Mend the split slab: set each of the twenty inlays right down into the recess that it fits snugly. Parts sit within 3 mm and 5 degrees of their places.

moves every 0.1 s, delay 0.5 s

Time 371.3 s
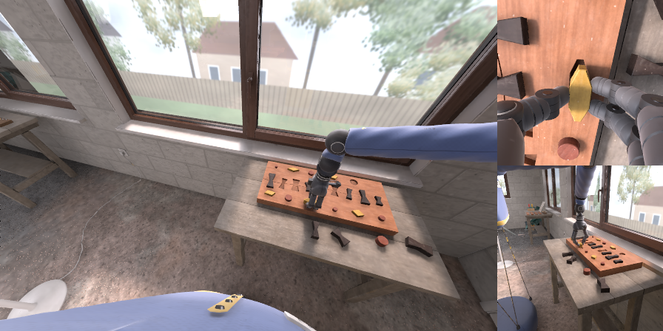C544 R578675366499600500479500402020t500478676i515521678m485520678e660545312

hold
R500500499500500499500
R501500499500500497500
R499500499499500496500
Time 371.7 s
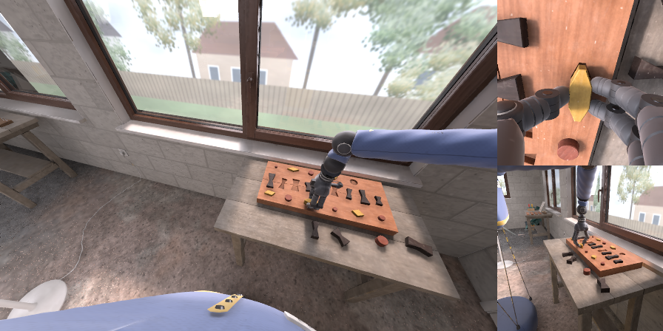C544 R579677367493600500481499402020t500478676i515521678m485520678e664547308

R498500500499500496500
R498500500
R498500499
hold
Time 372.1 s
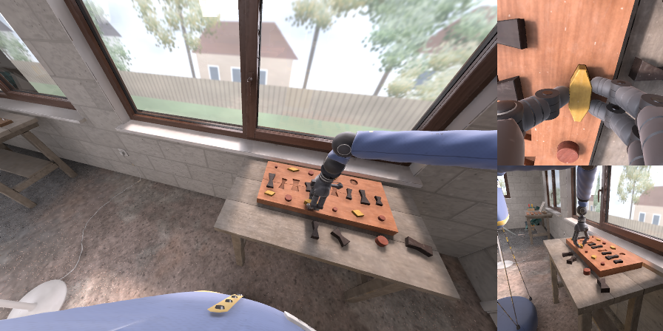C544 R580678367495600500481499402020t500478676i515521678m485520678e663547308

hold
Rt500513495i500490497m500489496
R498500499t500506498i500496499m500495499
Rt500499500i500501500m500501500
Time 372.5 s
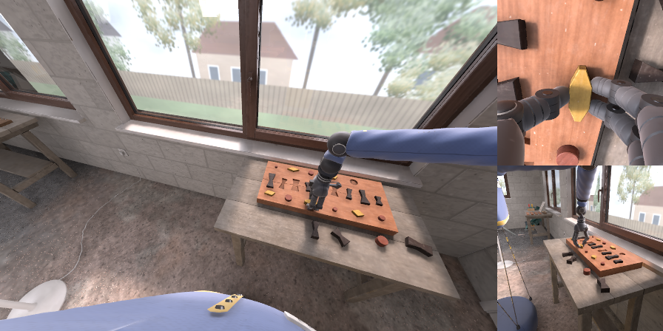C544 R580678366498600499481499402020t500478676i515521678m485520678e661547310

Rt500498500i500502500m500502500
Rt500497500i500503500m500503500
R499498500t500496500i500504500m500504500
R500492499500501499500t500491500i500508500m500509500
R502486497500503499500t500492500
